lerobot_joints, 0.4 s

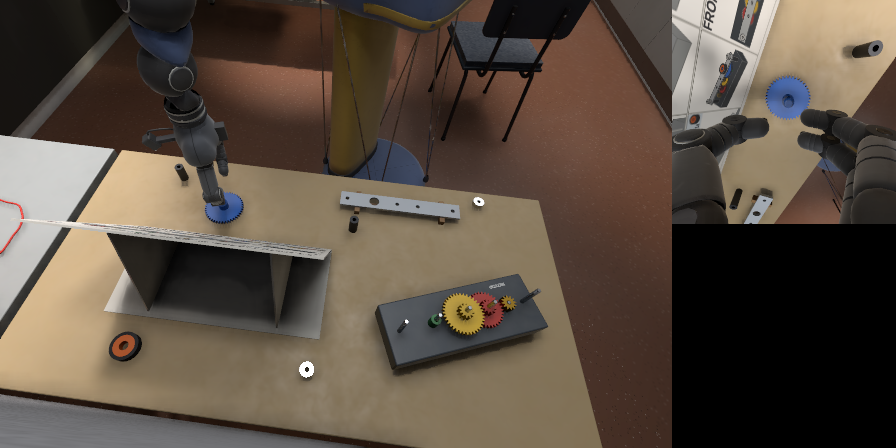R joints 20 134 -98 118 -14 14 -59, 23 -837 918, 1 1 -100, -77 64 0, 34, tips 0 -29 158, 15 28 160, -15 28 160. Torso joints 721. Base. Camera 464 -1059 1472, -29 45 -85, 80 59 4
{"j1.pos": 20.1, "j2.pos": 134.3, "j3.pos": -97.8, "j4.pos": 118.5, "j5.pos": -14.5, "j6.pos": 14.0, "j7.pos": -59.4, "grip.pos": 22, "thumb_x.pos": 0.0, "thumb_y.pos": -28.8, "thumb_z.pos": 158.5, "index_x.pos": 15.2, "index_y.pos": 27.8, "index_z.pos": 160.2, "middle_x.pos": -15.2, "middle_y.pos": 27.7, "middle_z.pos": 160.3, "t1.pos": 721.1, "forward.pos": 0.0, "left.pos": 0.0, "turn_left.pos": 0.0}

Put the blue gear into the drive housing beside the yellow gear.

{"j1.pos": 21.0, "j2.pos": 130.6, "j3.pos": -100.5, "j4.pos": 116.9, "j5.pos": -13.0, "j6.pos": 11.4, "j7.pos": -59.9, "grip.pos": 22, "thumb_x.pos": 0.0, "thumb_y.pos": -28.7, "thumb_z.pos": 158.5, "index_x.pos": 15.2, "index_y.pos": 27.7, "index_z.pos": 160.2, "middle_x.pos": -15.2, "middle_y.pos": 27.5, "middle_z.pos": 160.3, "t1.pos": 721.1, "forward.pos": 0.0, "left.pos": 0.0, "turn_left.pos": 0.0}
